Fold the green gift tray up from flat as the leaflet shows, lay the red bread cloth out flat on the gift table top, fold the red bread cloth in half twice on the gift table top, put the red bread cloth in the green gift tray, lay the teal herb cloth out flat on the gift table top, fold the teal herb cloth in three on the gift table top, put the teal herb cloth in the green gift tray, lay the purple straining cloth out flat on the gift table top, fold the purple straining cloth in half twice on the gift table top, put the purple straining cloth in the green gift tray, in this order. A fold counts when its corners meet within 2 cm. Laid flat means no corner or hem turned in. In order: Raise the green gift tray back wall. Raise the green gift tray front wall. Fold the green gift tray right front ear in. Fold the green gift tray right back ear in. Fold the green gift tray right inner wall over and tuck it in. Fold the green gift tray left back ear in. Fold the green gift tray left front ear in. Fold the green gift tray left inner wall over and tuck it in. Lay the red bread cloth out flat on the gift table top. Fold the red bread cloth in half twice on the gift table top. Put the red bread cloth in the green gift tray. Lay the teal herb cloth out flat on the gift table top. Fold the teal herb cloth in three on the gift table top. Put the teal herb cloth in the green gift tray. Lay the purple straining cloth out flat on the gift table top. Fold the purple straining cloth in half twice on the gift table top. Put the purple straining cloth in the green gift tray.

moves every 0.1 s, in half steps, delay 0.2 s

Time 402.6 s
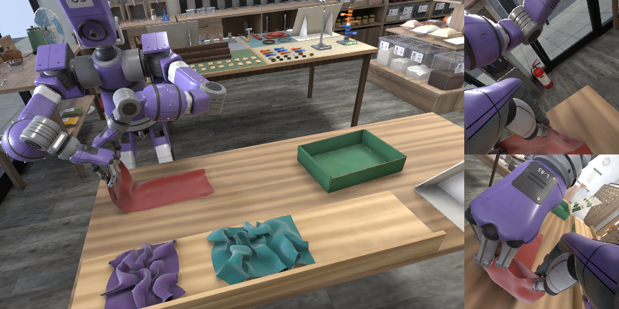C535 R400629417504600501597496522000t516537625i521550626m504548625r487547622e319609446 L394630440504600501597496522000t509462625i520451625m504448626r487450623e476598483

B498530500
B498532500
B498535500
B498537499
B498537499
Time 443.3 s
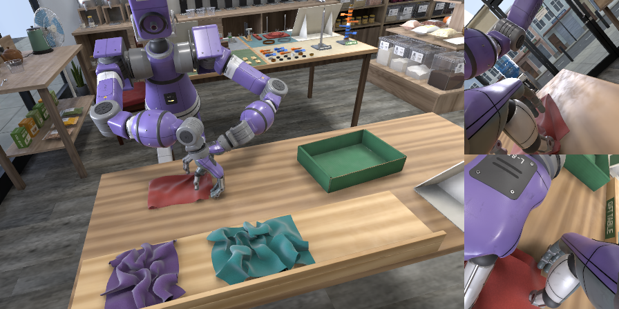C535 R466658431461591486592540502040t515519624i521573626m504574625r488575622e393599457 L455657457457587478588547512043t514482624i521424625m504424625r488423622e535617530

L505500509
L504500507
hold
Lt501501500
Ri501511501
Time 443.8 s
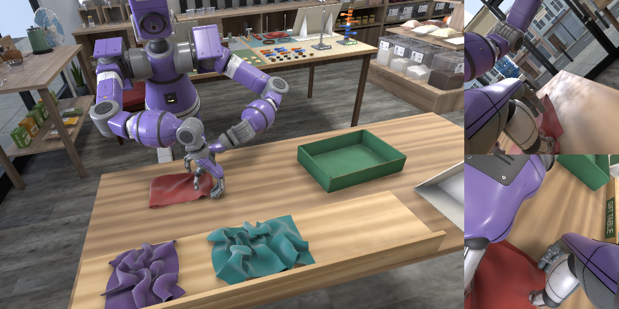C535 R466658431461591486592540502040t515519624i521574625m504574625r488575622e393599457 L456657459457587478588547512044t515483624i521424625m504424625r488423622e537617532

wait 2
R498498501500500500500 L500490500501498497500
R498488501501498497500 L500480500501498495500t501501501
R498480501500498496500i500508501 L499476498
R495476499501502495500i500500501r500501500 L502476499501498495500t500499500e508478491
R479476496503512489500i499492500 L511480496508490491500t499499500e512468493
R461480492504524484500t500502500i499503499m500499500 L522486490514480488500
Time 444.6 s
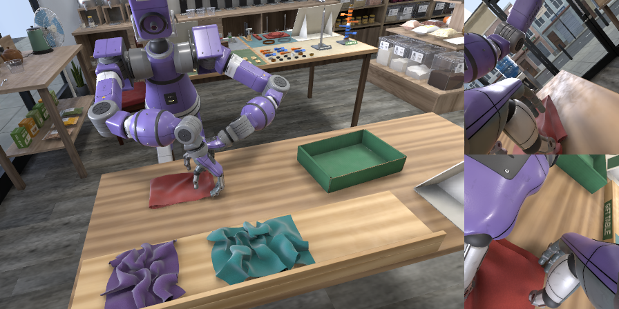C535 R466656431462591486592539503045t515519624i522584626m504574625r488575622e392598456 L456654459459588478588545514045t516484625i521424625m504424625r488423622e538614532

R450482489505530481500t501506499i499501499 L529488486516476484500
R449484492505530481500t500498500i500496499m500502500r500501500 L528490489516476484500
R451484491505530481500 L531488489516476484500
R448484490505530481500 L532488487517476486500
R449484492507530480500 L529488486517474486500
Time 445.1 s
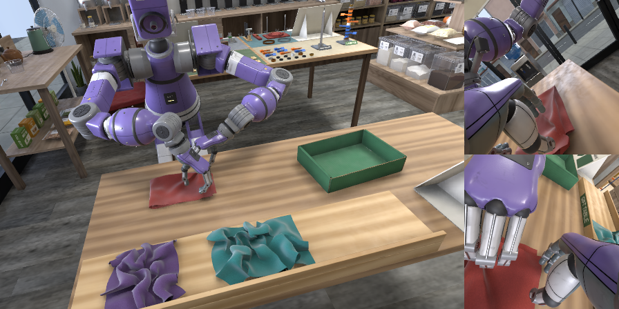C535 R457650430474596495596525485041t515522624i521582625m504574625r487576622e375599455 L462650457473595483589531533045t515483625i521424625m504424625r488423622e541606530

R455486494505528481500 L525492488516476484500
R470492496503518489500 L517494493510486490500
R490496499502506496500
hold
L502500499500500500500
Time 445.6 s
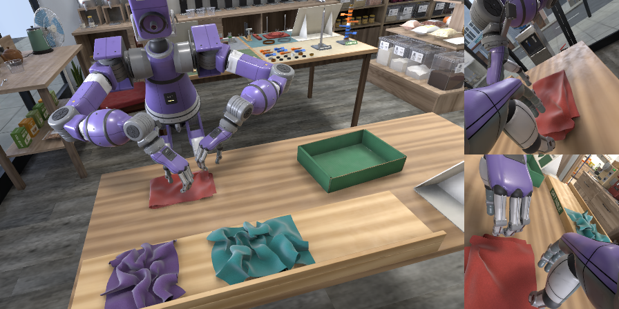C535 R446647428490599503592511463043t515518624i521576625m504576625r487576622e357602458 L470647454488599492584514553044t515483625i521424625m504424625r488423622e542601528

L500500500
L499500498 B499500500
L500500496 B498500500
L502500492 B496499500
L503500489 B494499500
L504500486 B492499500
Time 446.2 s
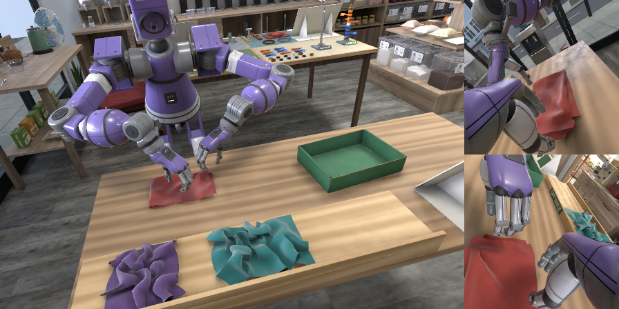C535 R445646429490599504592511462043t515518624i521576625m504576625r487576622e357602459 L470647454488599493583514553044t515483625i521424625m504424625r488423622e541601528

R500500500 L504500484 B491500500
L507500480 B490500500
L508500477 B488499500
L507500475 B487499500
L507498475 B486499501
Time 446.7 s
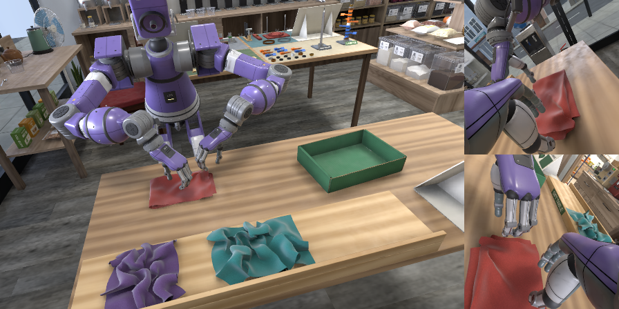C535 R444646433490599504592511462043t515518624i521576625m504576625r487576622e356602463 L470647454488599493583514553044t515483625i521424625m504424625r488423622e539602529

L509500472 B485499501
L510500469 B485499500
L508500470 B484499500
L508500470e492496477 B484499500
L508500470 B484499500
